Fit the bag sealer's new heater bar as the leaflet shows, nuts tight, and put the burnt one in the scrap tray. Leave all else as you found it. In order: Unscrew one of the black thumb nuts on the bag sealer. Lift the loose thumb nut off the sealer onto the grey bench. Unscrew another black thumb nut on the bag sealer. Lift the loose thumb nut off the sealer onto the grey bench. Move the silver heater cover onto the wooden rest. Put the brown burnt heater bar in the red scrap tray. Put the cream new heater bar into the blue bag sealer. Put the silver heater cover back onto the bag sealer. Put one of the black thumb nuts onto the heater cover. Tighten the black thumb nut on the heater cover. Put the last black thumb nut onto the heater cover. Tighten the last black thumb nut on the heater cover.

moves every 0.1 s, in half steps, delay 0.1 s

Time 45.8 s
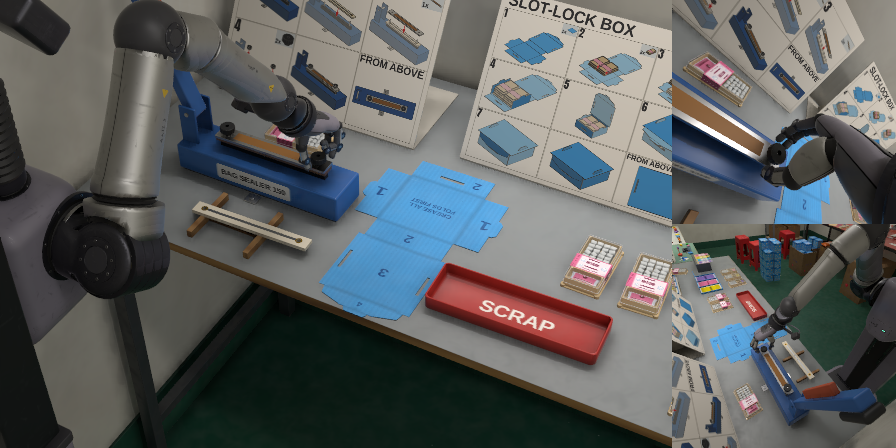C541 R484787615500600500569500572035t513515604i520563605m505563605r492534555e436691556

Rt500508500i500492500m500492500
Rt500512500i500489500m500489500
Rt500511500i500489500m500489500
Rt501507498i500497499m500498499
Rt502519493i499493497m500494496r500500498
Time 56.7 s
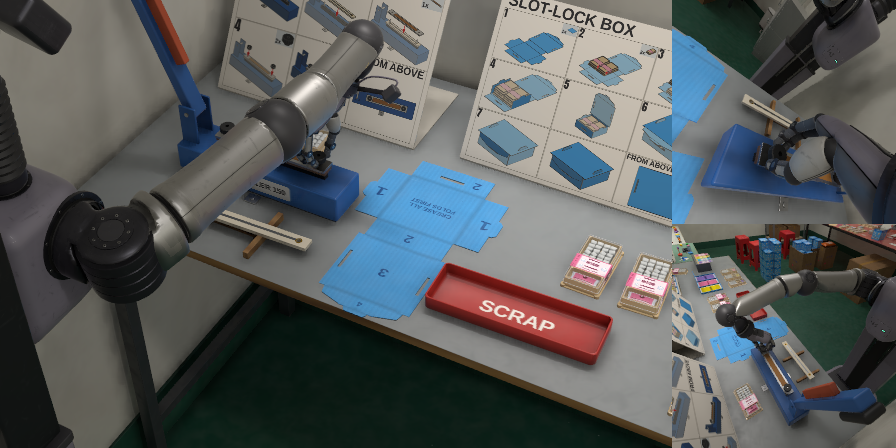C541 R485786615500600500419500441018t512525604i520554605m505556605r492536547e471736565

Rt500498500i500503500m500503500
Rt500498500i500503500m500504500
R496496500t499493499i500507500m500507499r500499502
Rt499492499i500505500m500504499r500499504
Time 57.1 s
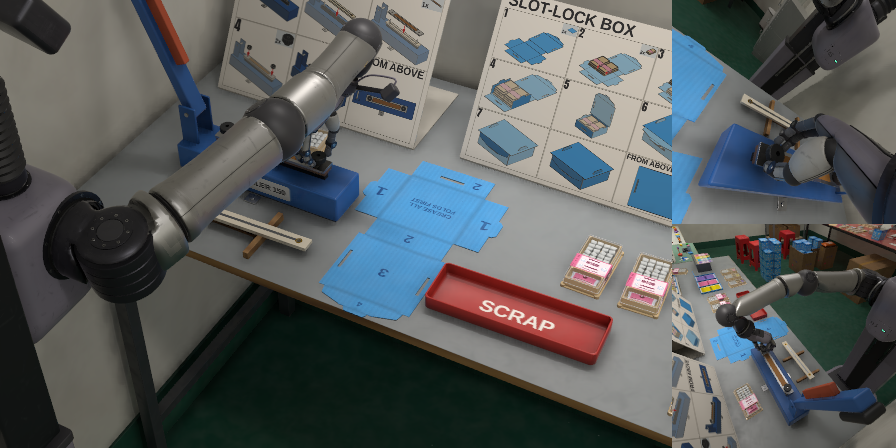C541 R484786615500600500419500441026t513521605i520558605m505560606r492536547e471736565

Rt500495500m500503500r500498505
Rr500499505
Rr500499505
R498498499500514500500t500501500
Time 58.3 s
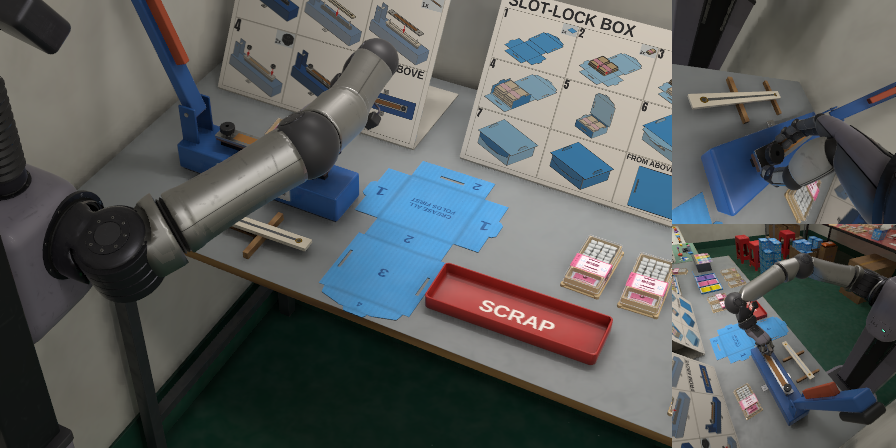C541 R484786616501600499403501525035t513515604i520563605m505564605r492533555e487727542

R496498500502636501500
R496498500502636501500
R494500499502636501500
R494500499502632501500
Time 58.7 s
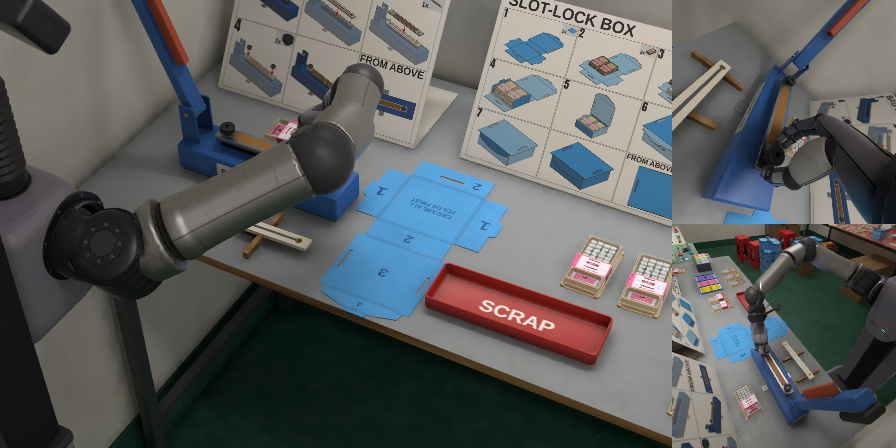C541 R484787616501600499440502580035t513515604i520563605m505564605r492533555e488720530

R496500498502630501500
R501498498503624499500
R508496497503618499500
R508494497502608496500
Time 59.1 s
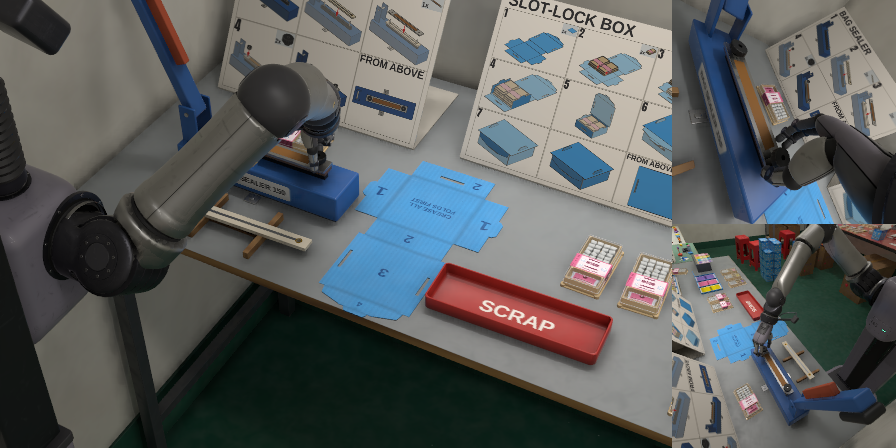C541 R483787616499600498510502599035t513515604i520563605m505564605r492533555e472697536

R507494499502598496500
R502496501502576496500
R498500504501546498500
hold
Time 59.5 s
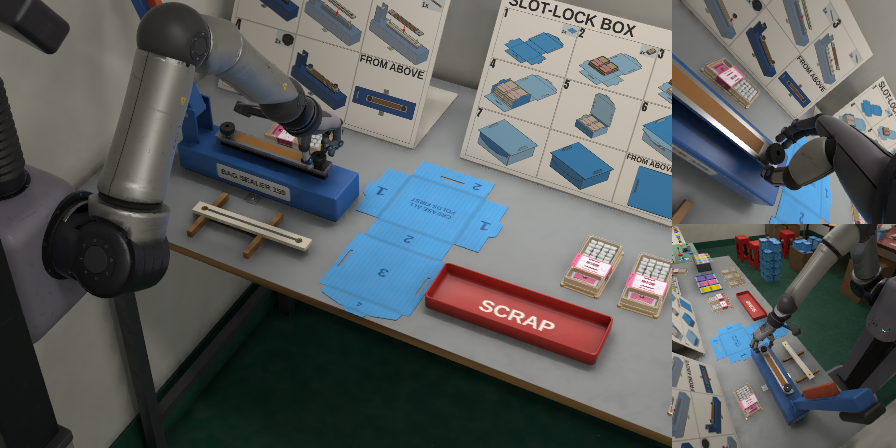C541 R484786615500600500563500578035t513515604i520563605m505564605r492533555e441690553

hold
R498500499
R496498498500500500500
R496498500
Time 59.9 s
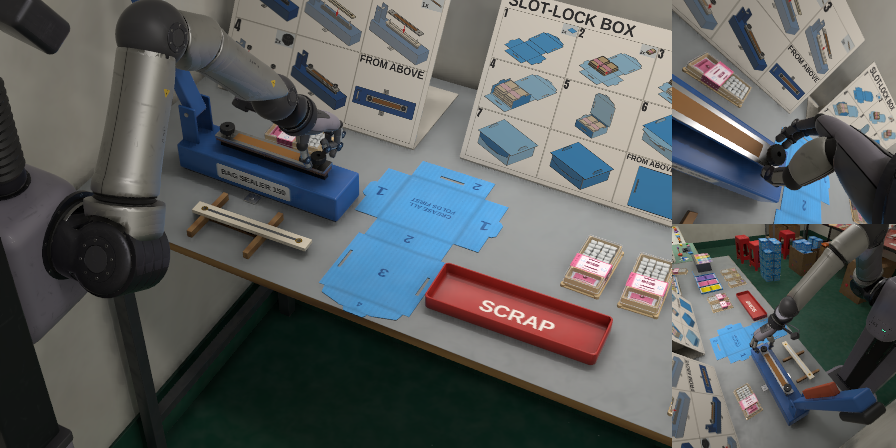C541 R485787615500600500569500572035t513515604i520563605m505564605r492533555e436691556

Rt500504500i500497500m500496500
Rt500512500i500489500m500488500
Rm500488500
Rt500503500i499499500m500498499
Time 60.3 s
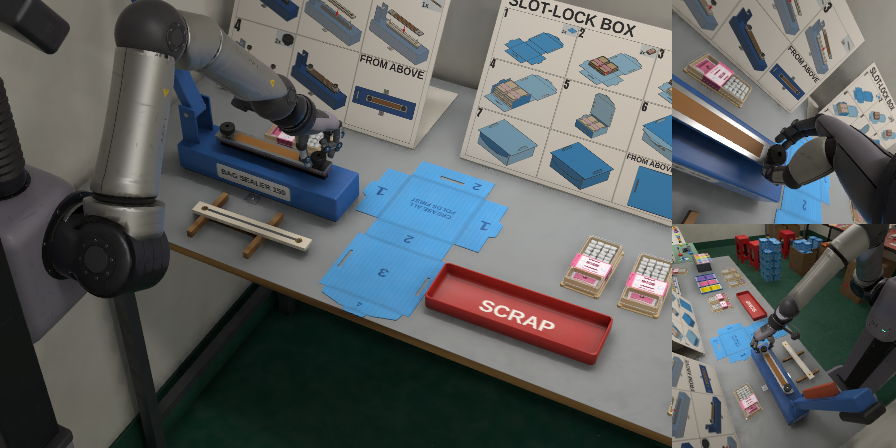C541 R484787615500600500569500572028t513519604i520559605m505559606r492533555e436691556

Rt501513496i499497499m500496497r500501499
Rt503526490i498490496m499489494r500500497
Rt504532485i498485494m499485493
Ri498486495r500500498
R502498501500496500500t504531485i498484494m500484493r500500498
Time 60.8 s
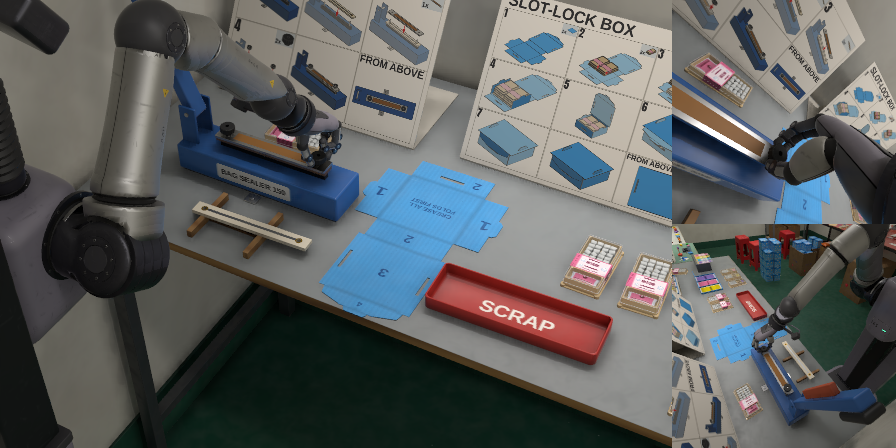C541 R484787615500600500569500572018t513525604i520555605m505555604r492534553e436691556

R500496500500478500500r500500498
R500496500500458500500r500500498
R499496502500438500500r500500498
R496496503500426500500t502525490i498488496m499487495r500500498
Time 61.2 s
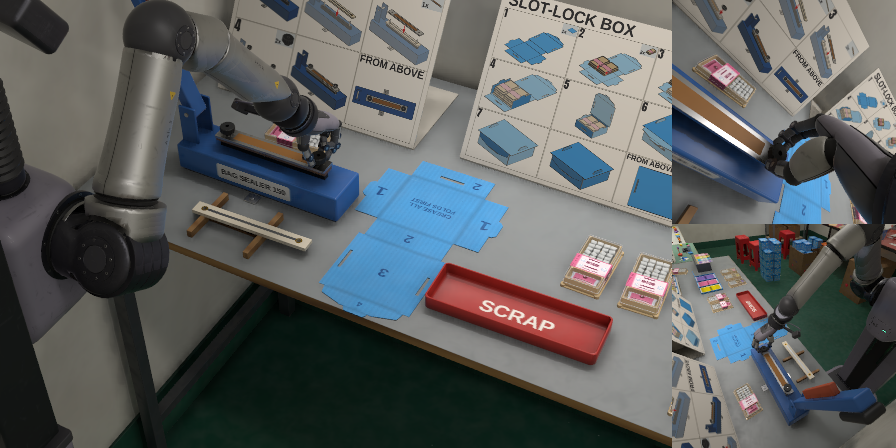C541 R484787615500600500562500578017t513525604i520554604m506555604r492534551e441690553

R496496503500416500500r500500498
R496496505502408501500t503528487i498486495m499486494r500501498
R496496505502402501500t503531485i498485495m499484493
R496496505502398501500t504532485
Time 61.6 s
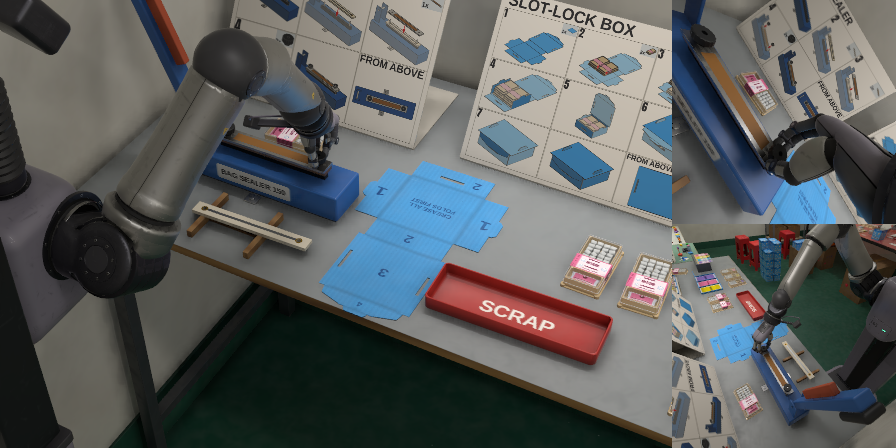C541 R484787615500600499521501598017t513524604i520554604m505555605r492534548e466694539

R498494504502394501500r499501499
R498494504502392501500m501486494
R498494504502390501500
R496494503502388501500
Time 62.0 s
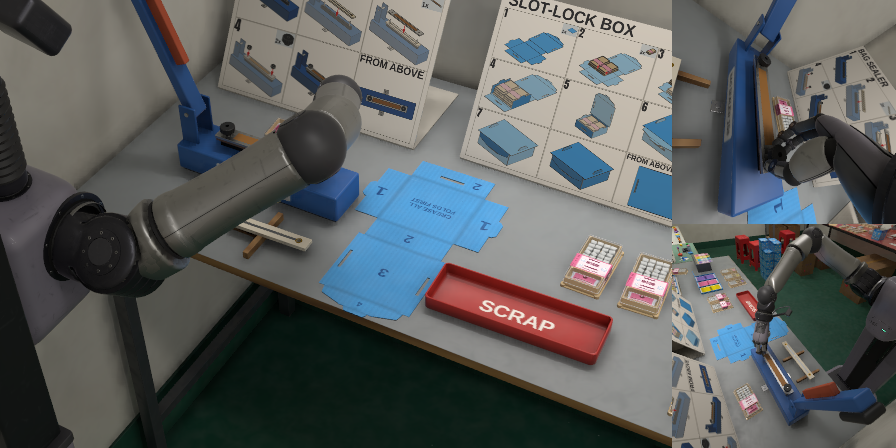C541 R484787615501600499463501593016t514523604i521552604m503553604r491535547e487716527

R496494503501388503500
R496496503501388503500
R495496502501390503500
R494494504501392503500t500532485i496485494r500501500
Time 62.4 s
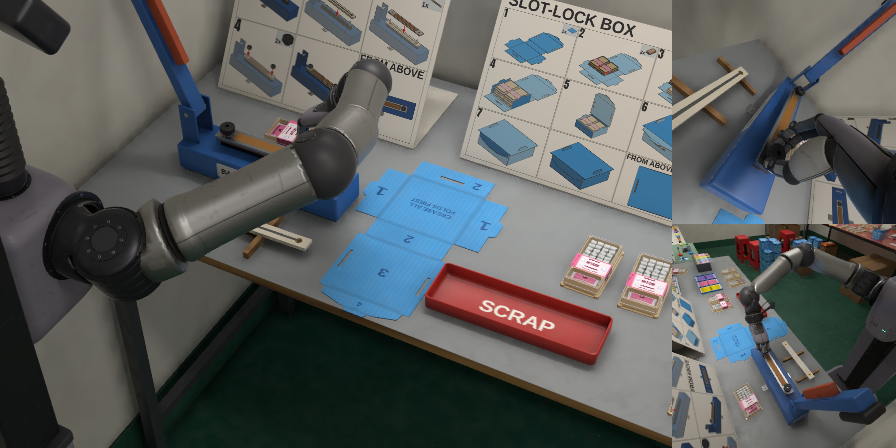C541 R484787615501600500411501546016t516525604i521554605m504553605r491535547e488728539

R493494501499394502500
R493494501500398500500
R493494501500406500500t499530485i498483493
R493494501498412499500
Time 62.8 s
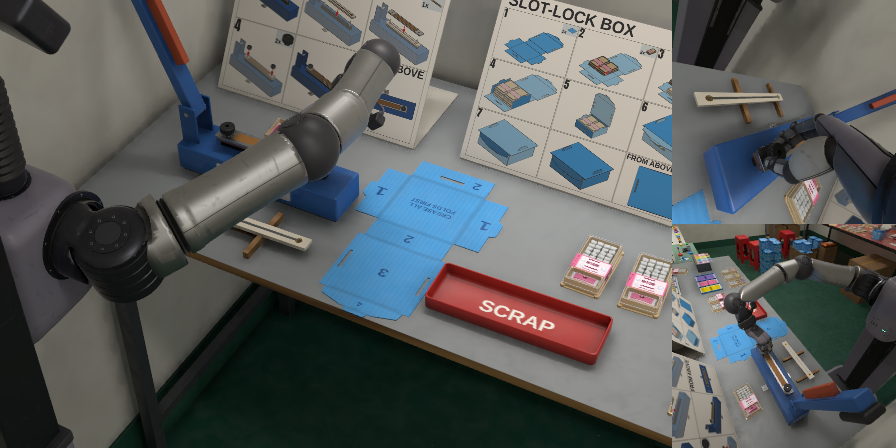C541 R485786615500600501400500495017t516525604i519555605m504554605r491536547e482732551

R493494501498420499500
R493492501498430499500
R493492501498452499500
hold
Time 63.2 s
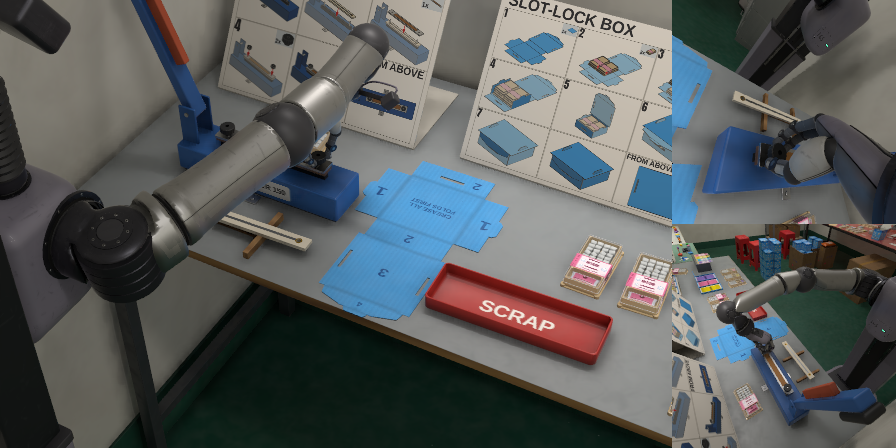C541 R485786615500600500413500451016t514526604i521554605m504555605r491536547e474736563

R494492499500490500500t500530485m500484492
hold
hold
hold
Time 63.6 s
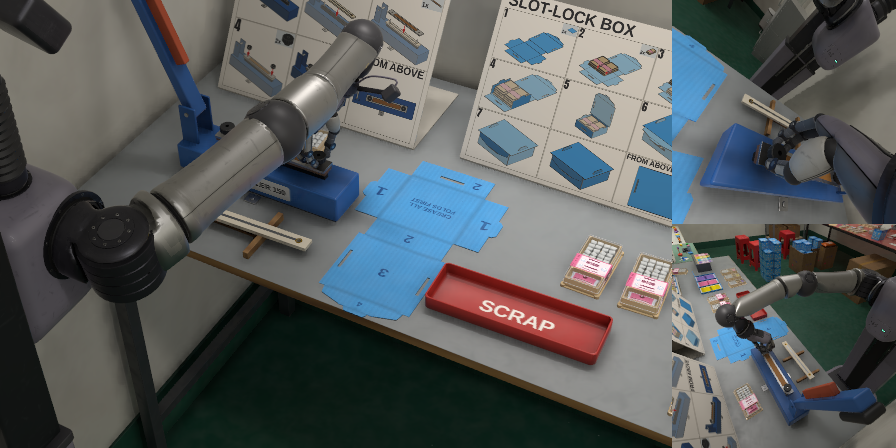C541 R485786615500600500419500441016t513525604i521554605m504555605r491536547e471737565

Rt500516495i498492498m501492497
Rt501500500i500500501m500499500
Rt500499500i500501500m500501500
Rt500498500i500502500m499503500
Rt499498499i500503499m500504499
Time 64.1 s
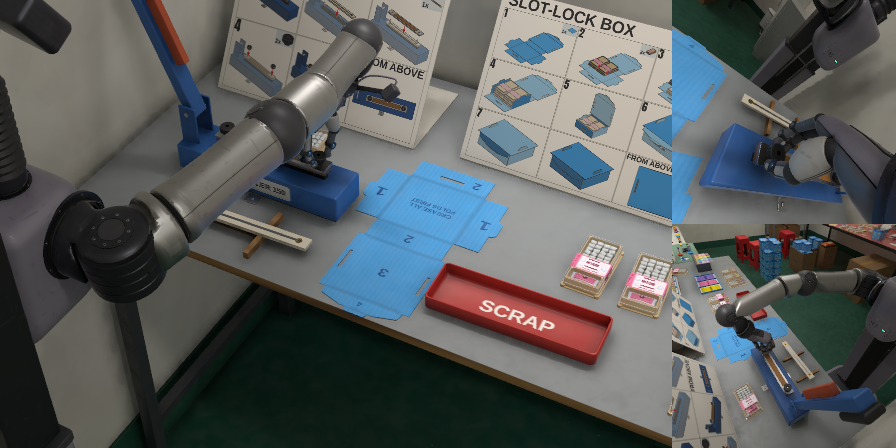C541 R484786615500600500419500441020t513523605i521556606m504556606r491536547e471736565

Rt499492500i500508500m500508500r500499502
Rt499492500m501506500r500499504
Rt500495500i499504500r500499504
Rt500499500m501501500r500499505
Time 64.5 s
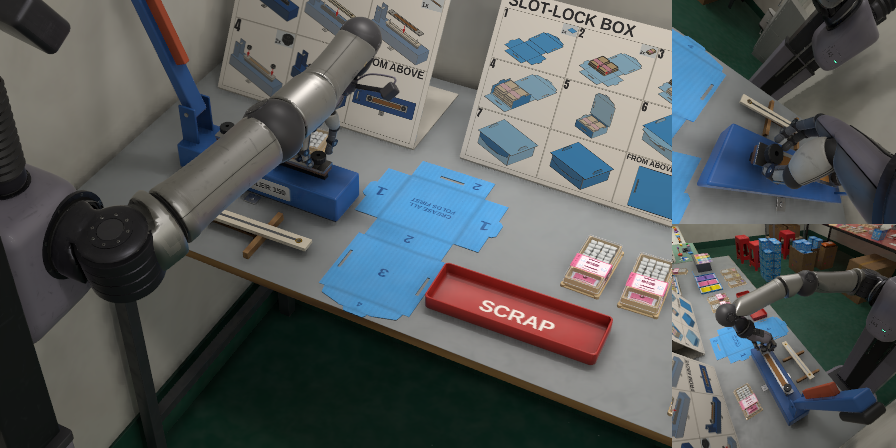C541 R484786615500600500419500441033t512516604i521562605m504562605r491536549e471736565

Rr501499504
R497500501500514500500r501499504
R497500501500540500500
R497500501500568500500
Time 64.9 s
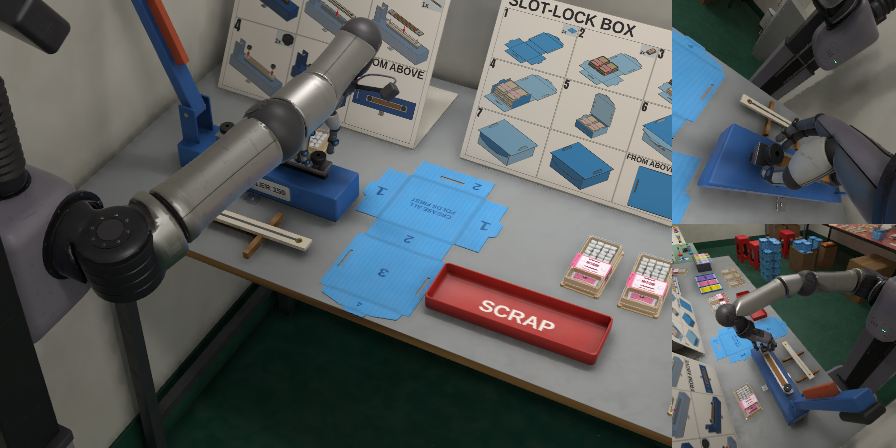C541 R484786615500600500419500442035t512515604i520563605m505563605r492534554e471736565

R496498498500588500500
R496498498500602500500
R496496500500614500500
R496498500500622500500e560466385
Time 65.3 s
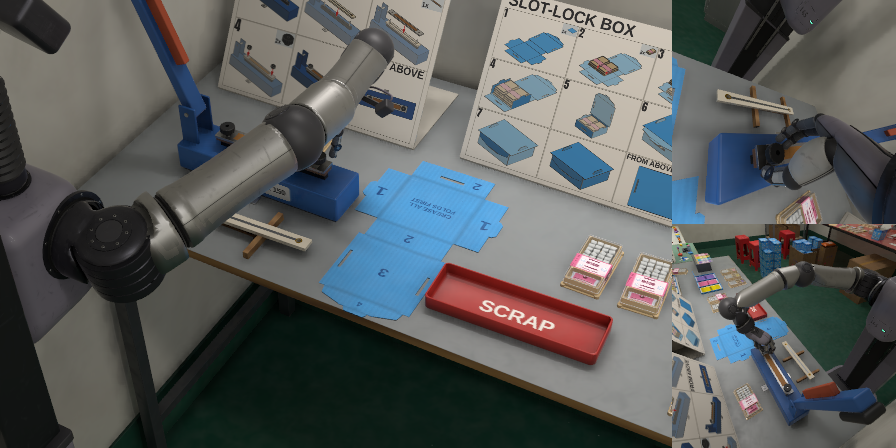C541 R484786615501600500402500482035t512515604i520563605m505563605r492534555e480732555

R496498500502628501500
R496498498502632501500
R496496500502636501500
R496498500502638501500
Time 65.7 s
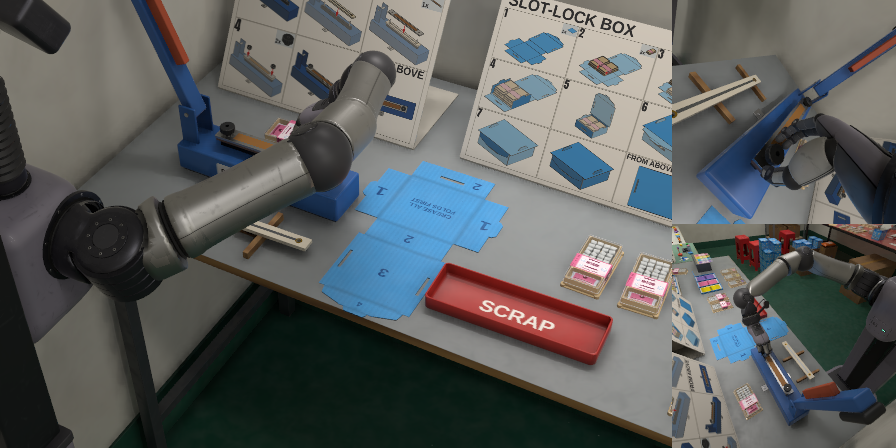C541 R484786616501600499414501551035t512515604i520563605m505563605r492534555e488726537

R494498499502636501500
R494500499502632501500
R496498498502626501500
R501496498503620499500
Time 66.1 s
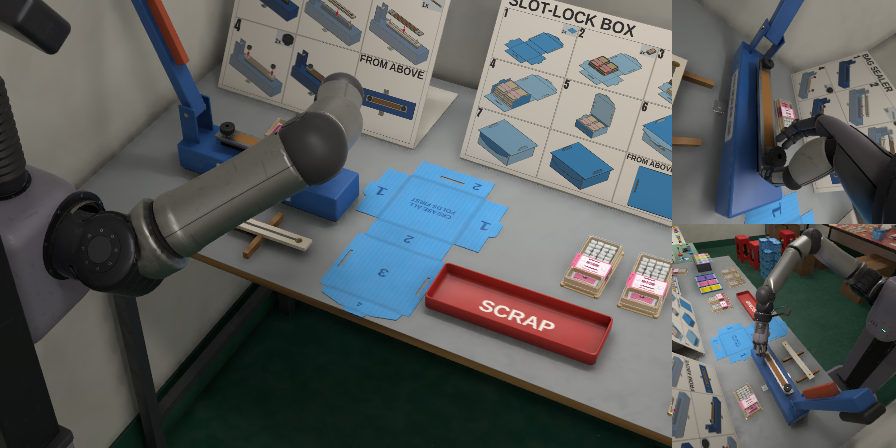C541 R483787616500600498483502599035t512515604i520563605m505563605r492534555e480705530

R504494495503616499500
R508494497504608497500
R505496498502600496500
R504498502502578496500
